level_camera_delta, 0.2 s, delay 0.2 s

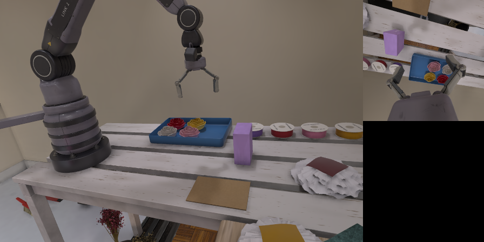R 28 152 619, 0 100 0, -99 0 -12, 92. Camera 362, -4 34 94, 99 13 0

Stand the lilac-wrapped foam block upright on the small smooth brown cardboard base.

R586545483501531500500
